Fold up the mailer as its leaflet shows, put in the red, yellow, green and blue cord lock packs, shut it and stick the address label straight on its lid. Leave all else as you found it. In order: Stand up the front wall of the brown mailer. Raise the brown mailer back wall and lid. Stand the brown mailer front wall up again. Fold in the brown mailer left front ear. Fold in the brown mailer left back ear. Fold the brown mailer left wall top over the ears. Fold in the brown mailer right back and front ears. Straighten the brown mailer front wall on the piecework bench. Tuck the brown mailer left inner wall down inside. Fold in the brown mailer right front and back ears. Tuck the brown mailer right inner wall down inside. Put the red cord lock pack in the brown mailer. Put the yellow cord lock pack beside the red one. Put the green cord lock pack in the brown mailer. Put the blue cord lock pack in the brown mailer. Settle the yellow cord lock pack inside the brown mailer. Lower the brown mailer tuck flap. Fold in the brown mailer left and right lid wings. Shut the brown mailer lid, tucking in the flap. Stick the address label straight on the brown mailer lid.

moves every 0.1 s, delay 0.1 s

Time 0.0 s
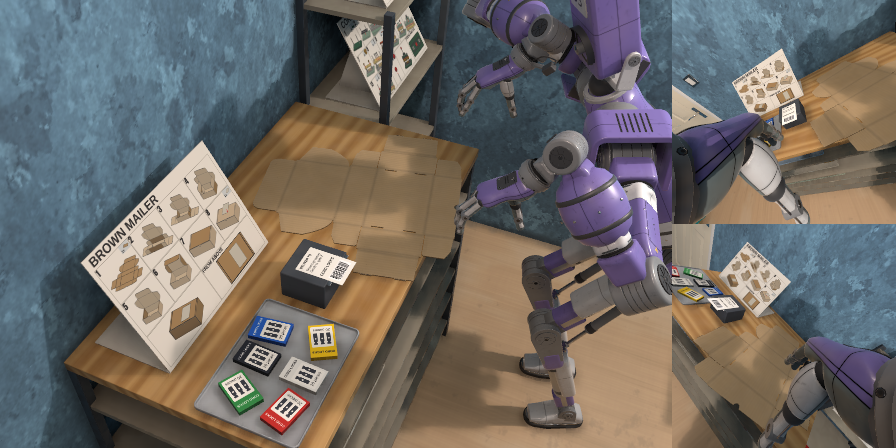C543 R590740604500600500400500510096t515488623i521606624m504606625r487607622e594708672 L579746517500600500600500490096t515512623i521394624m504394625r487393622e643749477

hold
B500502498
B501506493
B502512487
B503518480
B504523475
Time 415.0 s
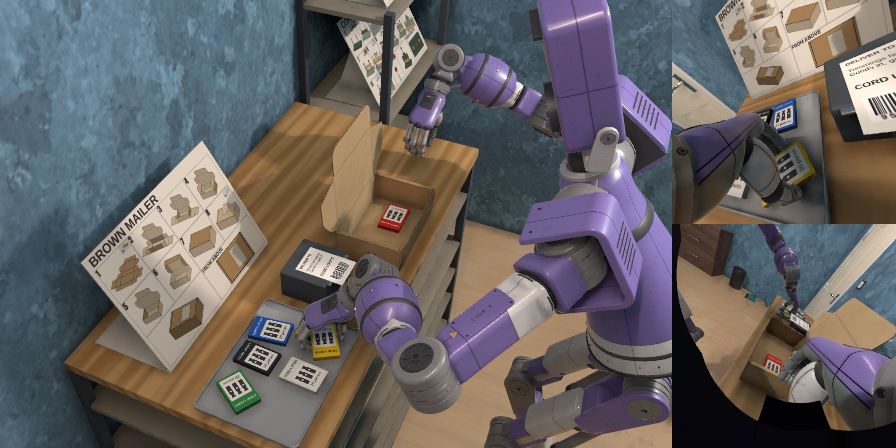C543 R558776618496600494447493416034t515522624i521571625m504571625r487572622e634755621 L496806492501600500600499510051t515487625i521421625m504421625r488422622e540742422

Li499511499
hold
hold
L500496500
L500491500
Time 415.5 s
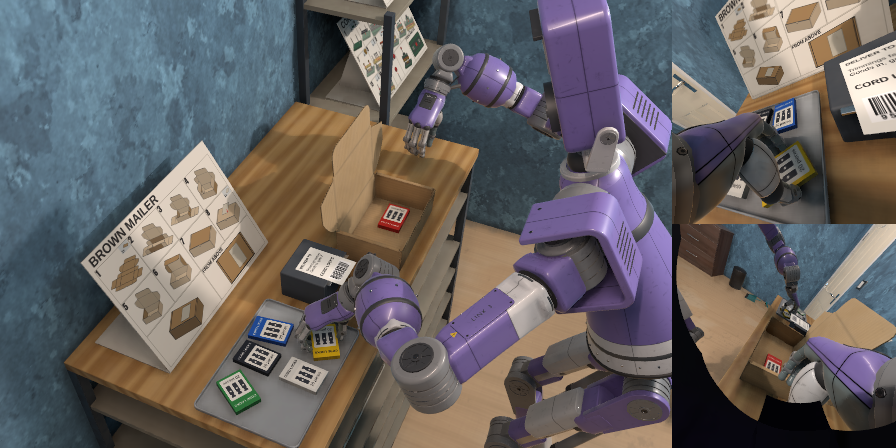C543 R558776618496600494447493416034t515522624i521571625m504571625r487572622e634755621 L496806492501600500600499510050t515487624i521421625m504421625r487422622e540742422

L500486499
L501483498
L504478498500502500500
L506474497499504500500
L510471500500505500500e501485493
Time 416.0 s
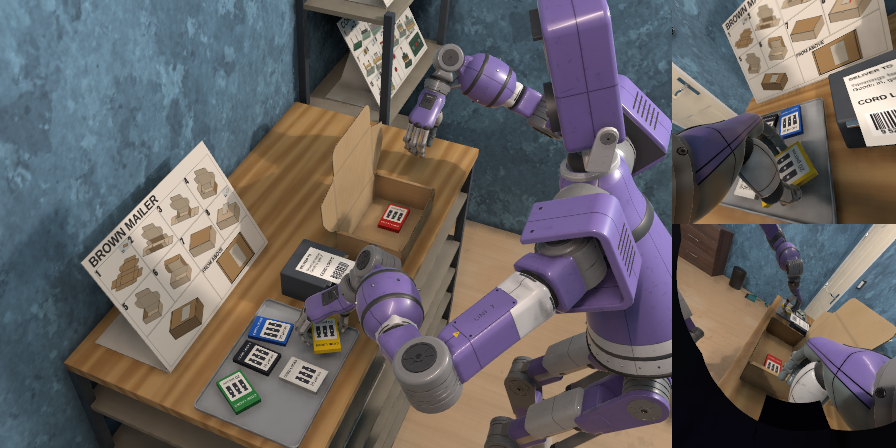C543 R558776618496600494447493416034t515522624i521571625m504571625r487572622e634755621 L497798491500600500600500509050t515487624i521421625m504421625r487422622e540739420

L512470505500506500500
L515474514500507499500
L518477522500508499500
L520482529500508500500
L520485533500509500500
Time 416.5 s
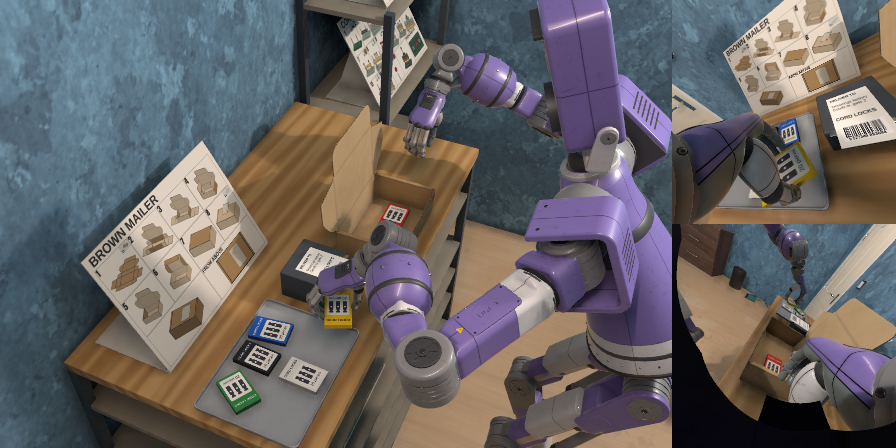C543 R558776618496600494447493416034t515522624i521571625m504571625r487572622e634755621 L505783497501600500600499496050t515487624i521421625m504421625r487422622e538734420

L519490535499508500500e484502529
L518493537500507500500
L516496538500506499500
L514498538500505499500
L515499538500506500500e489504538
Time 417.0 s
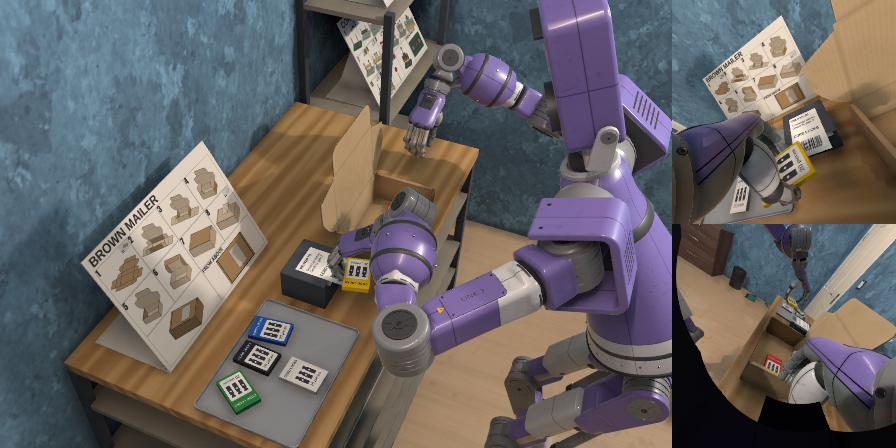C543 R558776618496600495447493416034t515522624i521571625m504571625r487572622e634754621 L515778516501600499598499482050t515487624i521421625m504421625r487422622e530736437

L516499539500506500500
L516499540500505500500t499482497r501503499
L516500541501504500500
L516501542501504500500e499502543
L515502542500504501500
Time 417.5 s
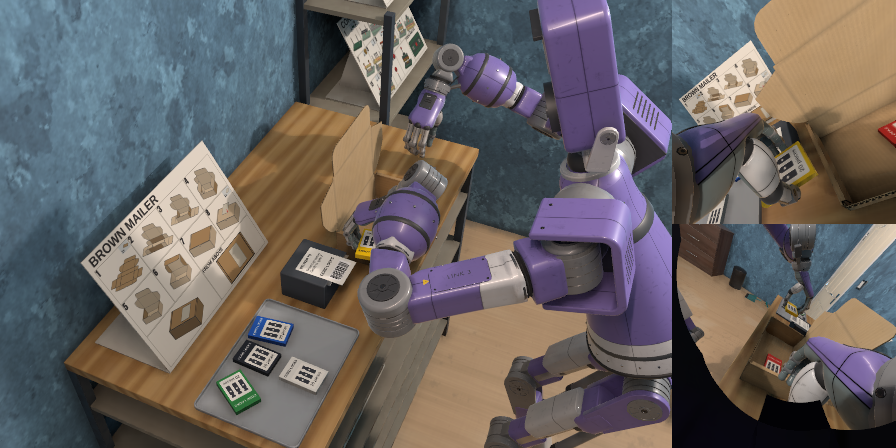C543 R558776618496600495447494416034t515522624i521571625m504571625r487572622e634755621 L523778539501600499596499472050t515487624i521422625m504422625r488422621e526739460

L514503543500504501500
L514504543501503500500
L514504542501503500500e508500540
L513504540
L514504542500503500500
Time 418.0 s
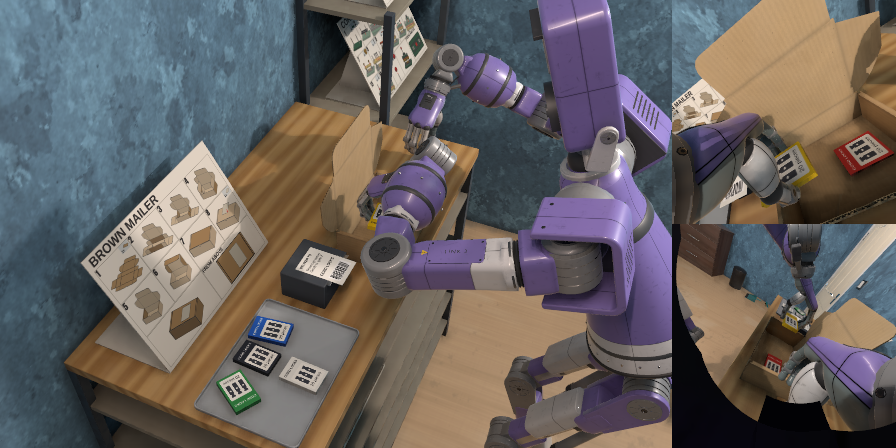C543 R558776618497600495447494416034t515522624i521571625m504571625r487572622e634755621 L531779562500600499594499466050t514487624i521422625m504422625r488422621e528740483

L514504542501503500500
L513506538501503500500e515498533
L510510532
L506516524e512499520
L504522518501501500500
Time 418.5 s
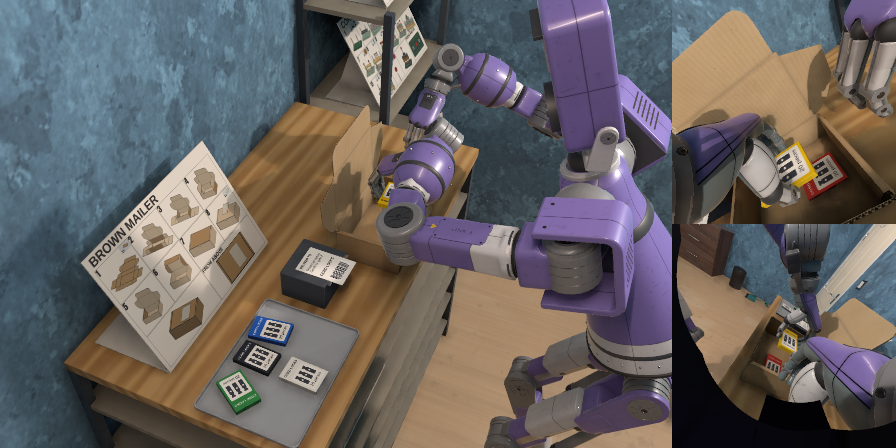C543 R558776618496600495447494416034t515522624i521571625m504571625r487572622e634755621 L538783583501600499593499462050t514487624i521422625m504422625r488422621e536740502

L502525511
L501527506
L499522503t501482497r500502500
L499518502
L500514501
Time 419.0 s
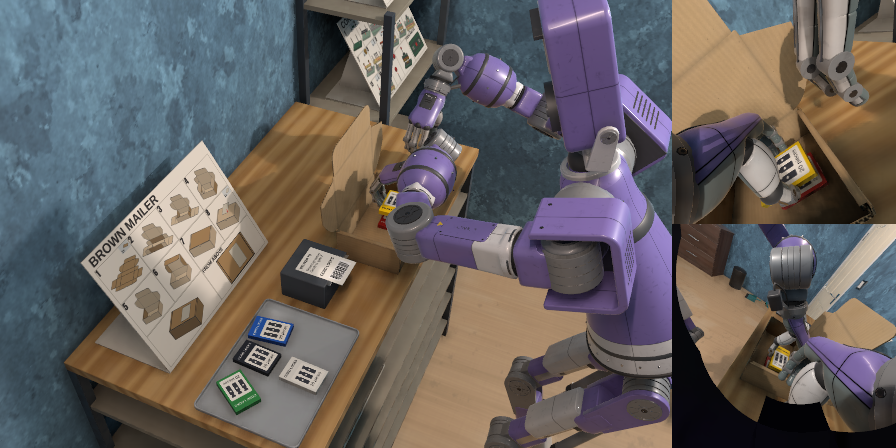C543 R558776618496600494447493416034t515522624i521571625m504571625r487572622e634754621 L539796589501600499592499462050t514487624i521422625m504422625r488422621e541744507

L500512500e501502500
L500512499
L500510499
L500507500
L500502500
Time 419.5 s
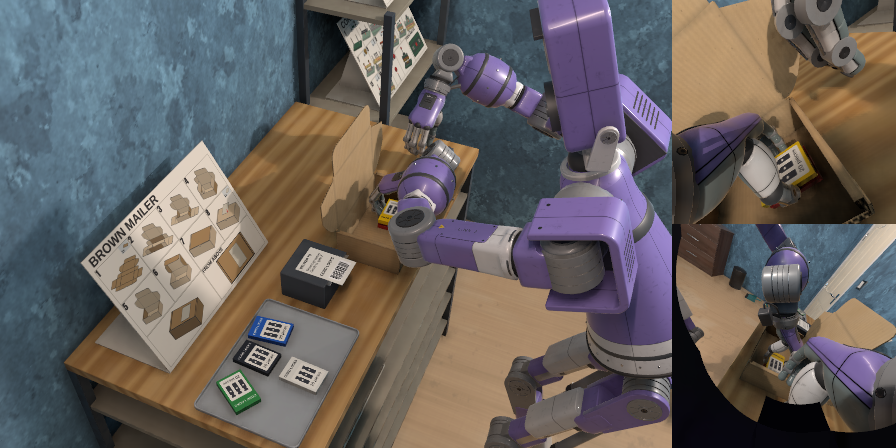C543 R558776618496600494447493416034t515522624i521571625m504571625r487572622e634754621 L539802589501600500592499462050t514487624i521422625m504422625r488422621e542747507

hold
hold
L500500500t501486499i500508499m500504500r500502500
L500501500t500495500i500503500m500501500r500501500
Lt500501500i500499500m500499500r500499500
L501499500t500501500r500498500
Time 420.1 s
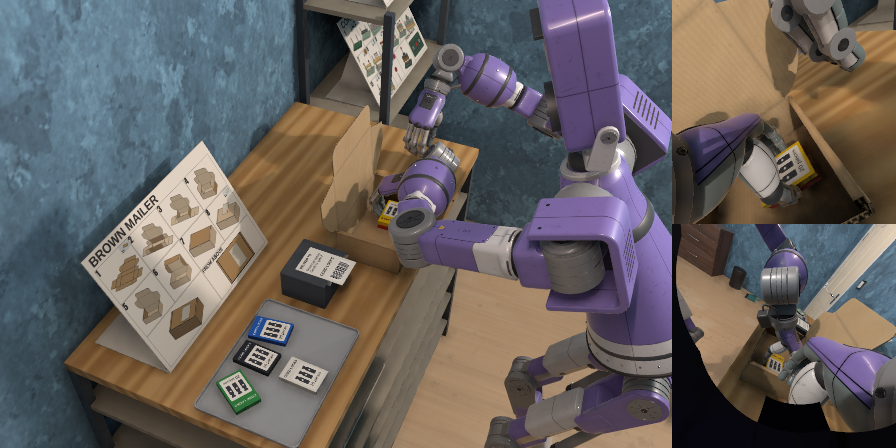C543 R558776618496600494447493416034t515522624i521571625m504571625r487572622e634754621 L539803589501600500592499462051t515487624i521422625m503422625r488422621e542747507

L501492500t500501500i500498500m500498500r500497500
L500485499t500502500i500498500m500497500r500497500
L500481499t500505500i500494500m500494500r500494500
L500479499t500506500i500492500m500493500r500493500
L500477497t500504500i500494500
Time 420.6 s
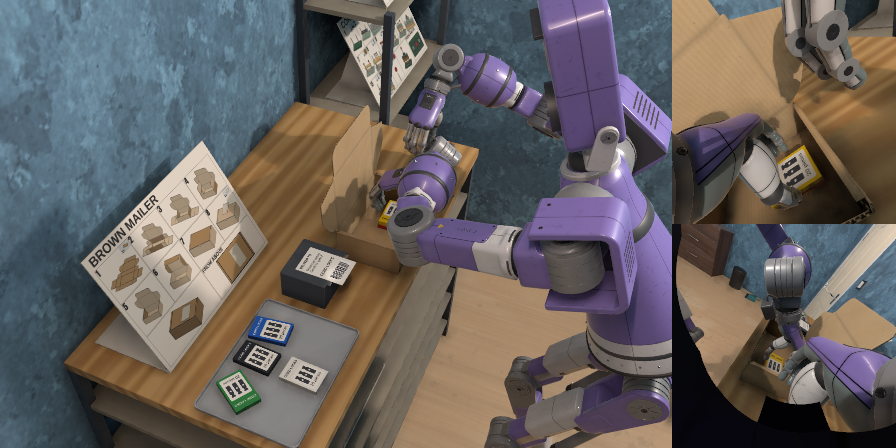C543 R558776618496600494447493416034t515522624i521571625m504571625r487572622e634754621 L539799589501600500592499461057t515490624i521419626m503418625r488418621e541745506

L500475494r500497500
L499474489e490486494
L497477484499499500500t501500500
L493483478499497500500
L490488471500495500500
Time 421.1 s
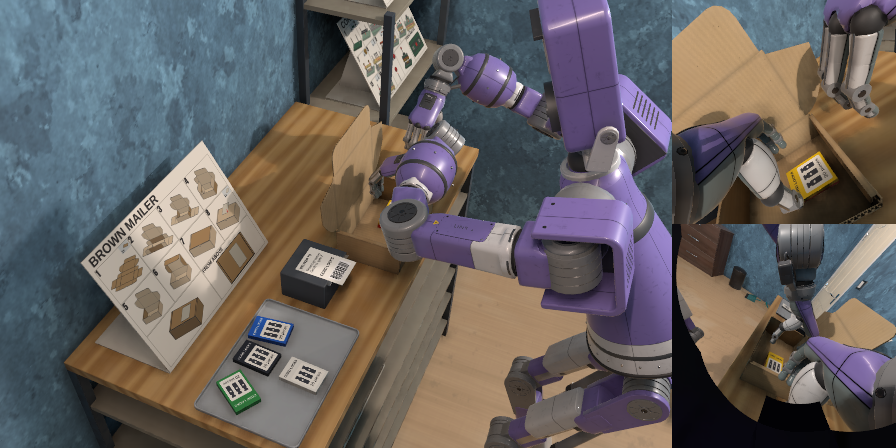C543 R558776618496600494447493416034t515522624i521571625m504571625r487572622e634755621 L539786585500600500592500462068t514495624i521412626m503412625r488411622e537739503

L488492464500494500500
L488495461499494500500e486498469
L488496459499494500500
L487495457499494500500
L487496458500494499500
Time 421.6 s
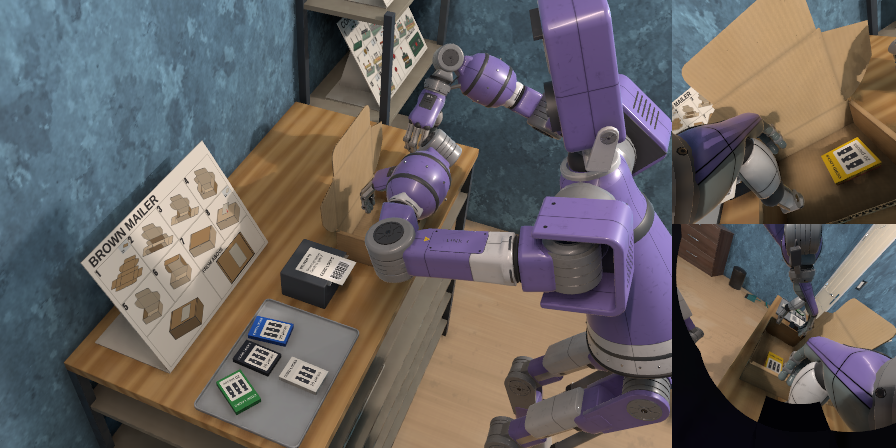C543 R558776618496600494447493416034t515522624i521571625m504571625r487572622e634754621 L532780565500600500596500472068t515495624i521412626m503412625r488411622e529739487

L486497458500494499500e492498462
L484498460499493500500
L481498462499492500500
L477499463499490499500
L473499464499489500500e499495467
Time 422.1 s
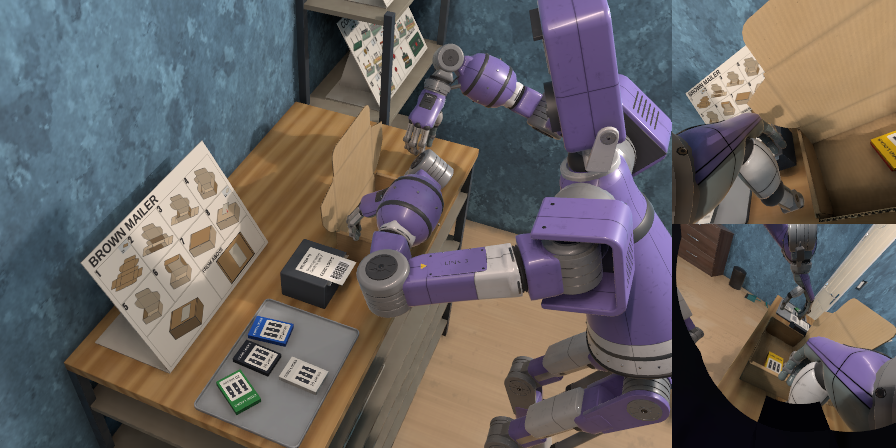C543 R558776618496600494447493416034t515522624i521571625m504571625r487572622e634755621 L524778542500600500599500485068t515495624i521412626m503412625r488411622e526738466

L469499467500487500500
L468500469500487500500
L469502469499487500500
L469503469499486500500e503495478
L468504467500487500500
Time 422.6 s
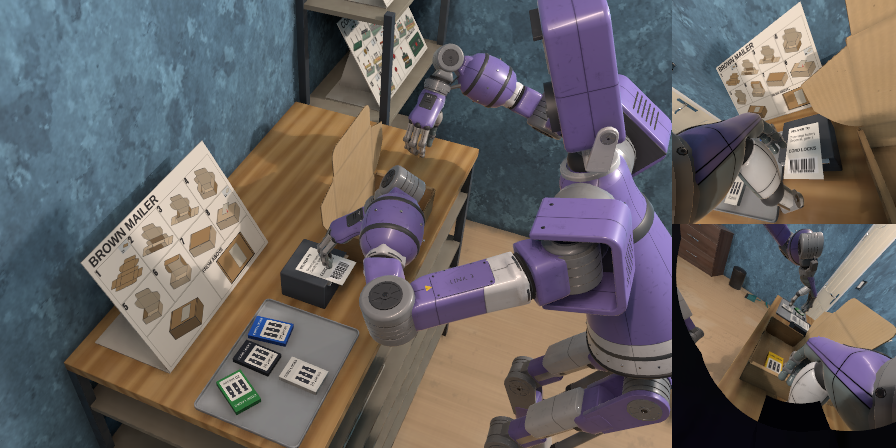C543 R558776618496600494447493416034t515522624i521571625m504571625r487572622e634755621 L508778523501600500600499508068t515495624i521412626m503412625r488411622e526737450

L469503467500488501500
L469502464500489501500
L471501462500491500500
L472502461500492500500e508493475
L471503460500492500500
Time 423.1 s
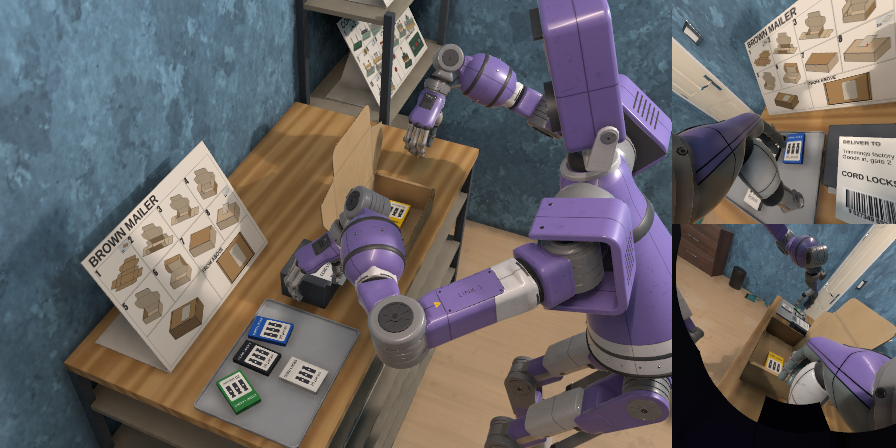C543 R558776618496600494447493416034t515522624i521571625m504571625r487572622e634755621 L491780504501600500595499530068t515495624i521412626m503412625r488411622e530735437

L471503460500493501500
L472504461500493501500
L473504462500493500500
L474506464499493500500e505495489
L474509467499493501500
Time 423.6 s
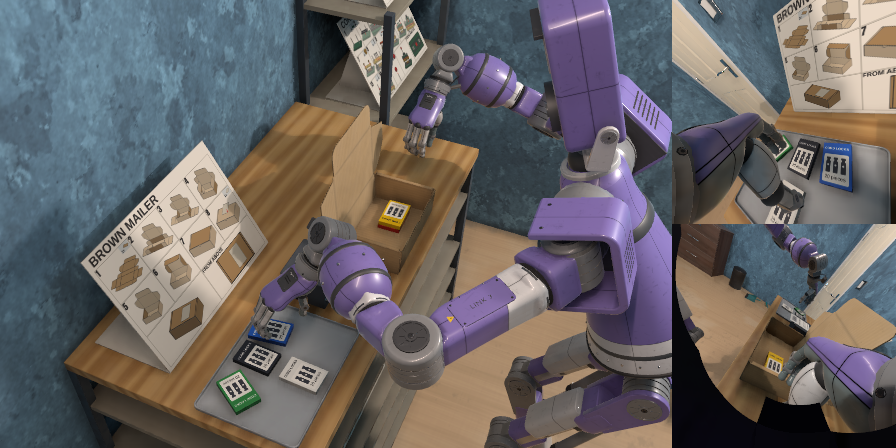C543 R558776618496600494447493416034t515522624i521571625m504571625r487572622e634754621 L475782482501600500590499543068t515495624i521412626m503412625r488411622e534733426

L474512471500493501500
L474515474500493500500
L475516477500494500500
L478515480500495501500
L481515483500495501500
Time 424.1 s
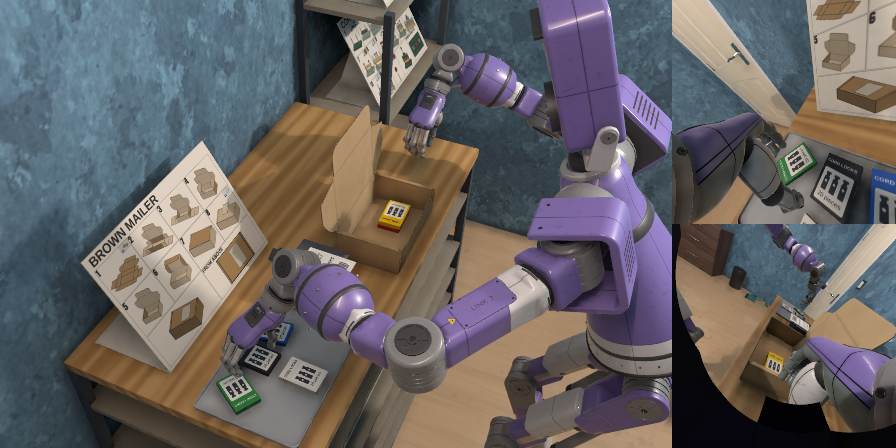C543 R558776618496600494447493416034t515522624i521571625m504571625r487572622e634754621 L461789466502600500584499555068t515495624i521412626m503412625r488411622e535734426

L487515487
L493515492500498501500
L497515496
L500516499
L501516500
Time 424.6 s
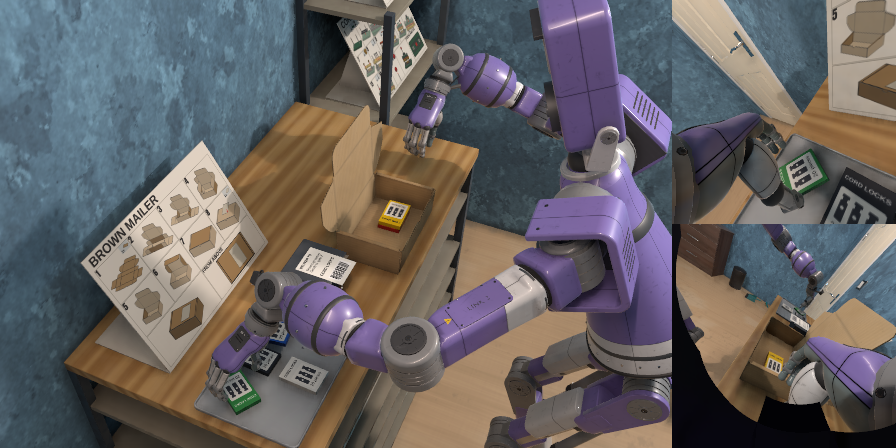C543 R558776618496600495447493416034t515522624i521571625m504571625r487572622e634754621 L455797460501600500581499559068t515495624i521412626m503412625r488411622e534737428

L501516500e499503503
L500510500
hold
hold
hold
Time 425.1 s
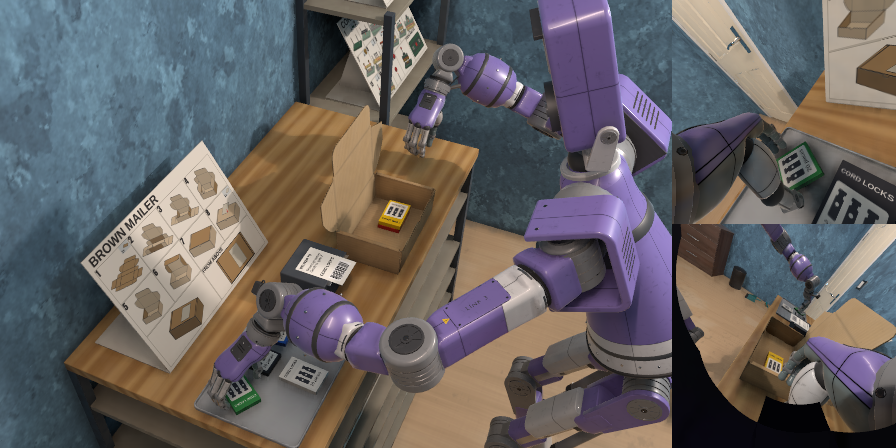C543 R558776618496600494447493416034t515522624i521571625m504571625r487572622e634754621 L455803460501600500581499559068t515495624i521412626m503412625r488411622e534738429

L500502501
L500504501
L500505501
L499505502
L499506502
L499505502
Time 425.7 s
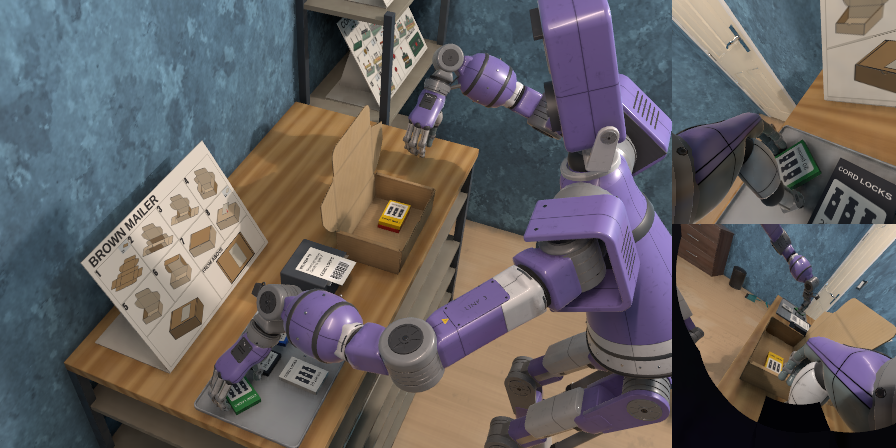C543 R558776618496600494447493416034t515522624i521571625m504571625r487572622e634754621 L455805460501600500581499559068t515495624i521412626m503412625r488411622e534739430

L500503501
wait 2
Lm501500500
hold
Lt500494500i500504500m500505500r500505500
Lm500505500
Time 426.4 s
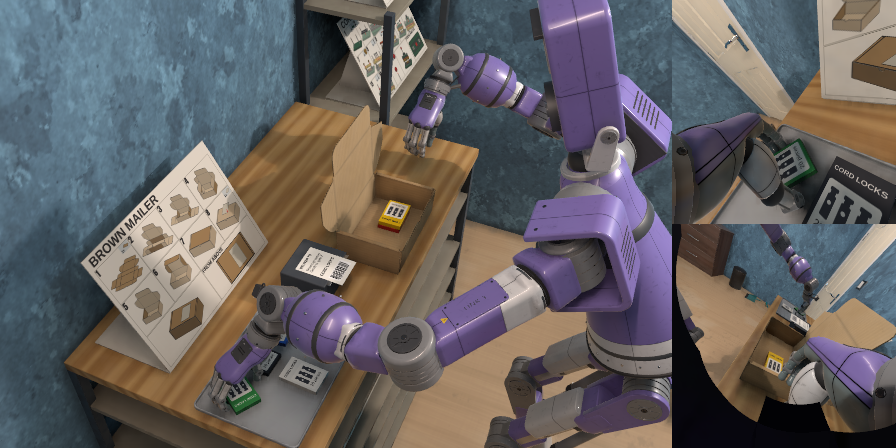C543 R558776618496600494447493416034t515522624i521571625m504571625r487572622e634754621 L454806461500600500581499559068t515495624i521412626m504412625r488411622e534740431

Lt500495500i500504500m500505500r500505500
Lt500495500i500504500m500505500r500505500
Li500504500m500505500r500505500
Lt500496500i500505500m500505500r500505500
Lt499501500i500505500m500499500r500501500
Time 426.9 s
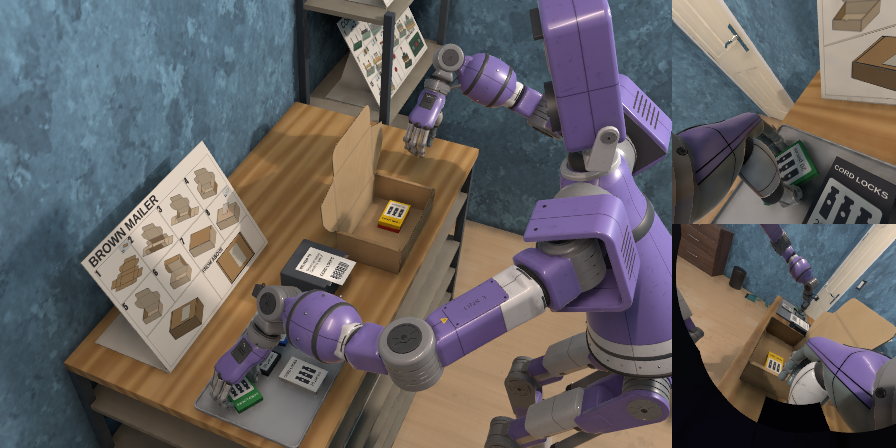C543 R558776618496600494447493416034t515522624i521571625m504571625r487572622e634754621 L454806461500600500581499559054t516488624i521419626m504420625r488420622e534740431

Li500505500m500499500r500499500
Lt500495500i500501500m500502500r500501500
Lt501486499i500504499m500504499
Lt502480498i500507499m500506499r500502500
Li500509499r500503500
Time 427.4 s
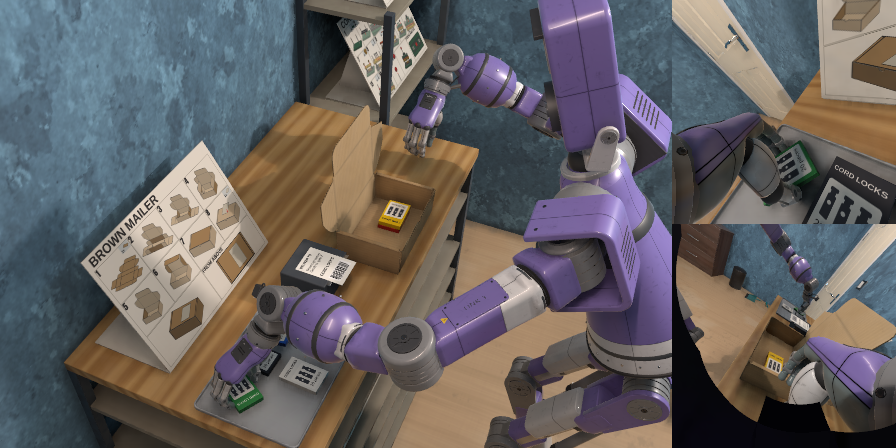C543 R558776618496600494447493416034t515522624i521571625m504571625r487572622e634754621 L454806461501600500581499559052t516487624i521421625m504420625r488420622e534740431

Lt501482498i500511499m500507499
hold
Lt500482497r500503499
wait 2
L500495500
L500490500
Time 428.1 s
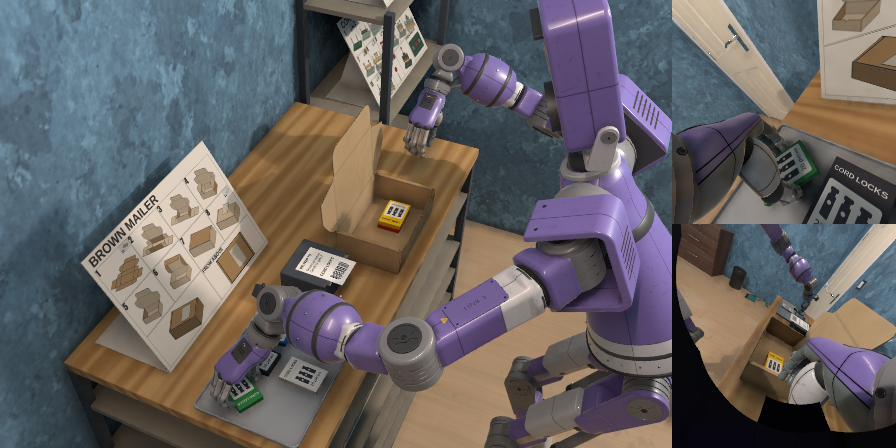C543 R558776618496600494447493416034t515522624i521571625m504571625r487572622e634754621 L454806461501600500581499559050t516487624i521421626m504421625r487421621e534740431

L501487500
L503485502500502500500
L508481503500503500500
L514479505500504500500
L518477507500505499500
